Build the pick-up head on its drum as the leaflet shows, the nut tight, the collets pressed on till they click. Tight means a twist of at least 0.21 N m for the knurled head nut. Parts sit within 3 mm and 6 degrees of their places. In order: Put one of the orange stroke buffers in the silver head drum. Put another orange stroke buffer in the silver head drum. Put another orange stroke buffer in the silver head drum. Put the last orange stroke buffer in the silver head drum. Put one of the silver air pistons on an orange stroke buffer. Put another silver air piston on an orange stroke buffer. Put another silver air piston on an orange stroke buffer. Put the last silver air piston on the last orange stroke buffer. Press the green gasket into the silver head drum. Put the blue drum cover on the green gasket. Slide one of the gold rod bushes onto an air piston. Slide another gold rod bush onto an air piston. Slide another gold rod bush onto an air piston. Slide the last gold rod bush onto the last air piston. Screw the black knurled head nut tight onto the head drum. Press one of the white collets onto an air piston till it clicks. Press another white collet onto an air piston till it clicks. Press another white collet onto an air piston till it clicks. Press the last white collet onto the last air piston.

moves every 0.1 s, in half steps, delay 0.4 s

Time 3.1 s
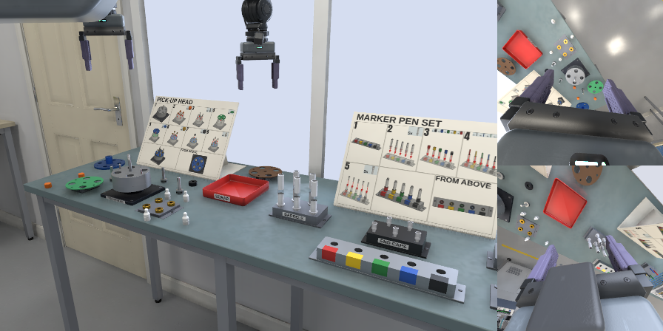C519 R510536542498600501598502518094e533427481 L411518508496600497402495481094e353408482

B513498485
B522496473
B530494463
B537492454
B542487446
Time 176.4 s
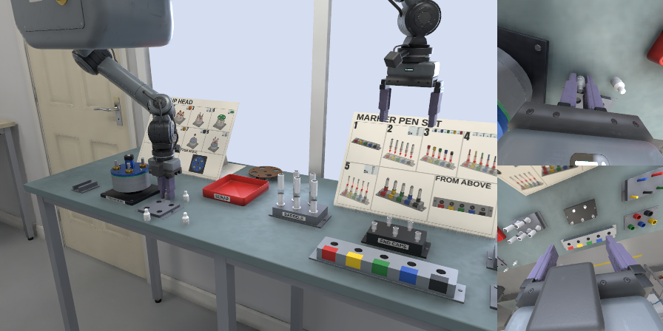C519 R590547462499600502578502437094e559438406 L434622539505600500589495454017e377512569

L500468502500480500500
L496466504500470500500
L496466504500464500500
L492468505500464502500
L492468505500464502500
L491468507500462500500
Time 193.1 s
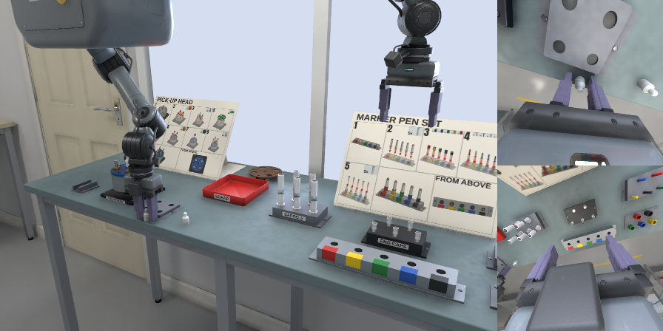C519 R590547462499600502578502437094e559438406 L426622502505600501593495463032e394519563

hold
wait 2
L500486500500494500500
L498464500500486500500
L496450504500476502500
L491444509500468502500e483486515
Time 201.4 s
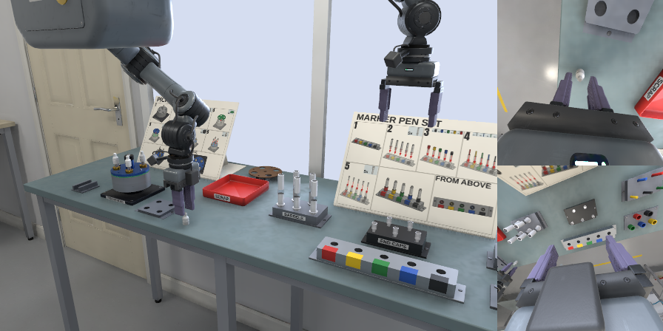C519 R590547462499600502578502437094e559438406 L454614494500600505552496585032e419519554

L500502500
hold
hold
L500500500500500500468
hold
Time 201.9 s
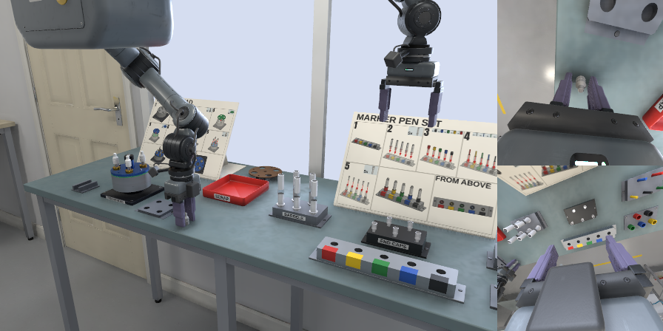C519 R590546462499600502578502437094e559438406 L454622494500600505552496585032e419522552

hold
hold
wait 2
L500486500
L500462502
L489446515500502500500
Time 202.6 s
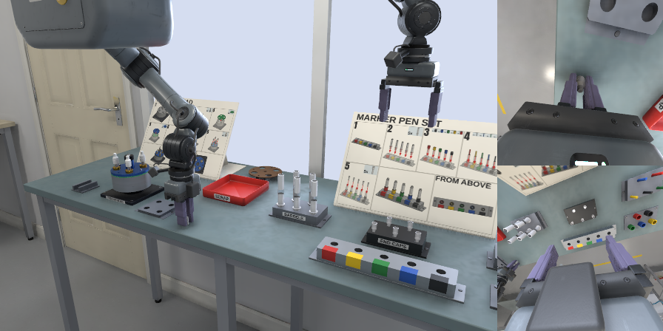C519 R590547462499600502578502437094e559438406 L454622494500600505552496585017e419522552

L469444534500504500500
L454446555500506500500
L447444568500508502500e449448564
L444444572500510502500
L444448574500510500500
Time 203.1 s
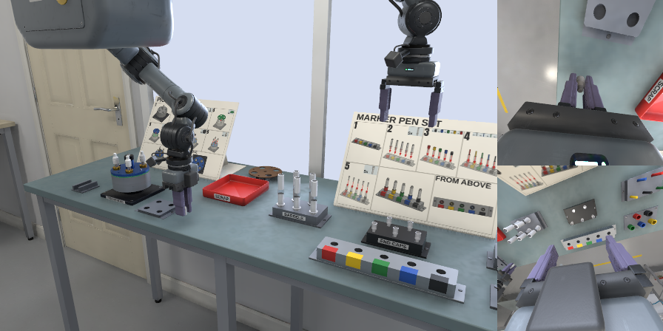C519 R590546462499600502578502437094e559438406 L452613496501600505553495585017e418519555

L442452572500508500500
L442454572500508500500
L444456570500508500500
L442456572500508502500e406436527
L440458574500510502500e398436516
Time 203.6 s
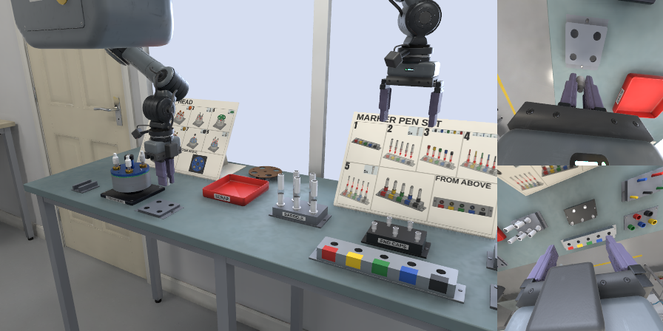C519 R590547462499600502578502437094e559438406 L437598515501600505560495580017e402506571

L440460576500510500500e387438503
L438464577500508500500
L438468579502508500500
L437476581500508500500
L437490583500508500500
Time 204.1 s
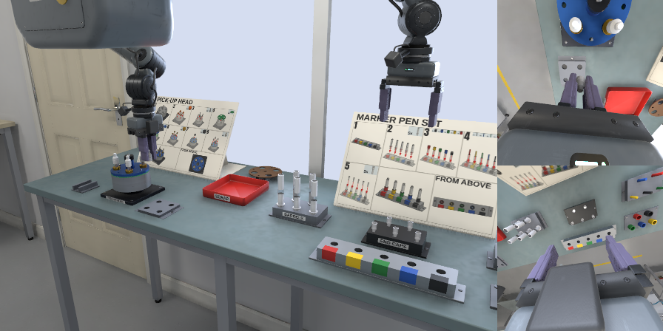C519 R590546462499600502578502437094e559438406 L421586535501600505567496575017e374489580

L446510574500508500500
L458534555502508500500
L473542534502506500500
L489538515500504500500
L498526504500502500500
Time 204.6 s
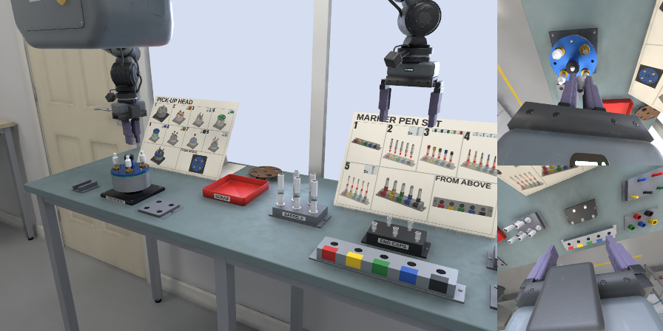C519 R590547462499600502578502437094e559438406 L404580557502600505572496569017e343476572

L500514500
hold
hold
hold
L500506498
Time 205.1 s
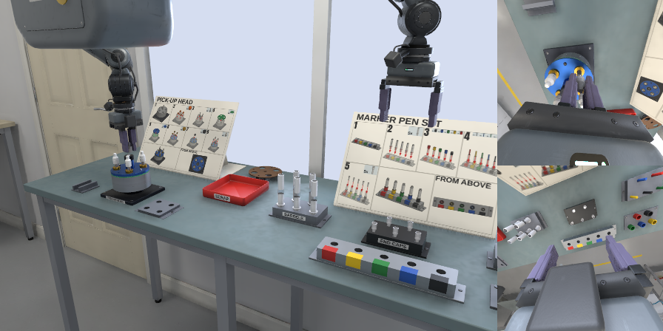C519 R590546462499600502578502437094e559438406 L399589563502600505575496566017e339477570

L498512496
L498516496
L500518498
L500518500e511502507
L500516500
L500512500
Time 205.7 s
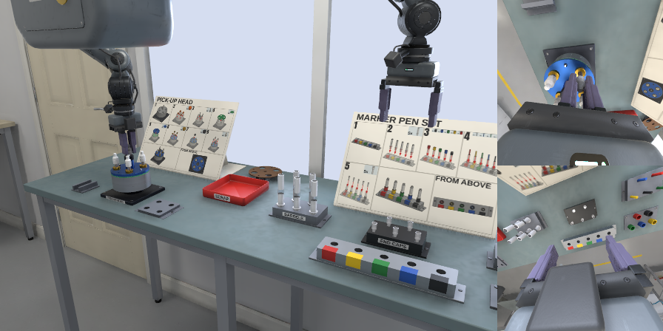C519 R590547462499600502578502437094e559438406 L399591562502600505575496566017e340478570

L498512498
hold
hold
L498512496500500500515
L498512496500500500513
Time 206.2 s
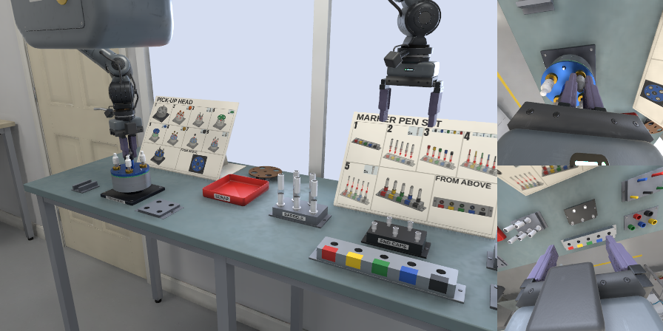C519 R590546462499600502578502437094e559438406 L399595563502600505575495566017e342479571

hold
hold
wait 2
L500494502
L500476502
L500452502
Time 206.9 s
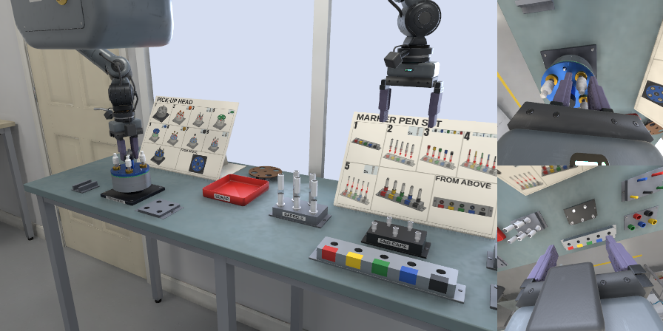C519 R590547462499600502578502437094e559438406 L399596562502600505575495566030e342479571

L502434502
L498428502
L483440507
L463460513
L440478521
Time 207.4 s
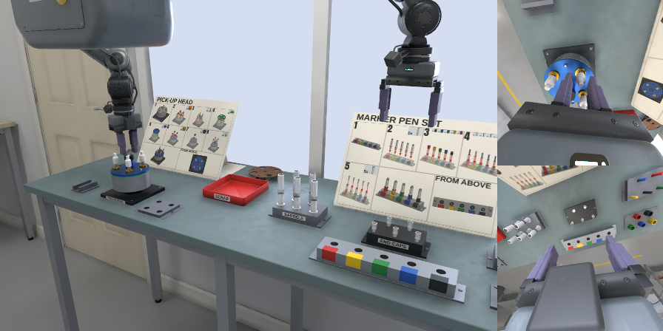C519 R590546462499600502578502437094e559438406 L399589562502600505575495566030e340477570

L424488528
L419494530
L426498528
L446500522
L469498514
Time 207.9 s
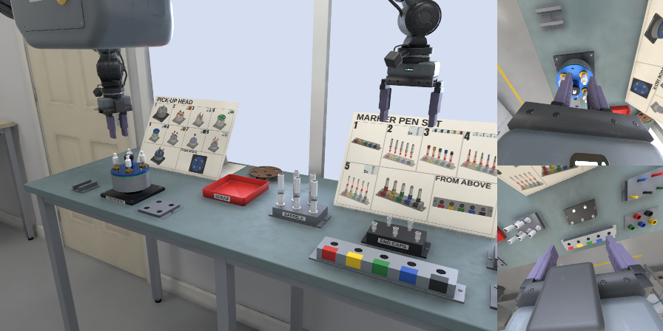C519 R590546462499600502578502437094e559438406 L389577566502600505575495566030e328471562

L487498507
L496500502
hold
hold
hold
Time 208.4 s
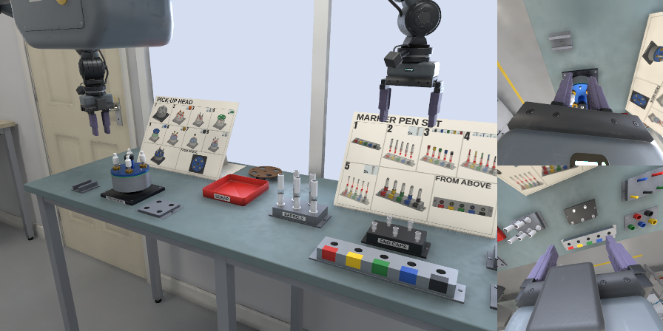C519 R590547462499600502578502437094e559438406 L374576572502600505575495566030e316467550

hold
hold
hold
hold
hold
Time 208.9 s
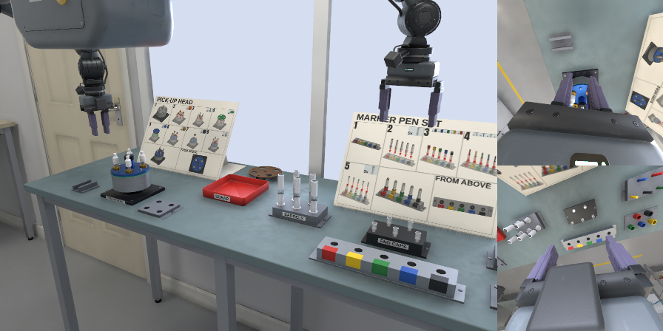C519 R590547462499600502578502437094e559438406 L374576572502600505575495566030e316467549

hold
hold
hold
hold
hold
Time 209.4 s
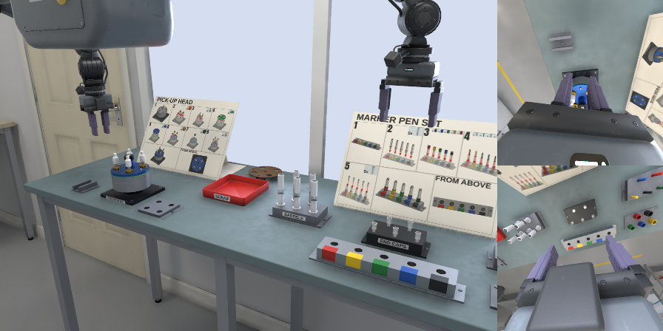C519 R590547462499600502578502437094e559438406 L374576572502600505575495566030e316467549

done
